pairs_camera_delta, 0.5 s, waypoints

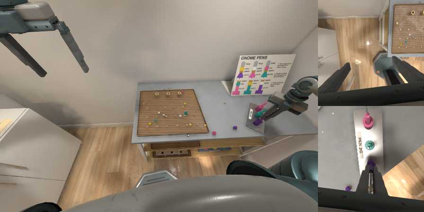R 643 70 645, 0 62 79, 69 57 -45, 10. L -327 -123 364, 0 62 79, 98 -14 11, 128. Base. Camera 1459, 0 -62 -79

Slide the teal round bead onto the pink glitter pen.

R: position x=-1 y=+1 z=-2 grip=+28 | L: position x=+0 y=+0 z=+0 | base forward=+0 left=+0 turn_left=+0.0
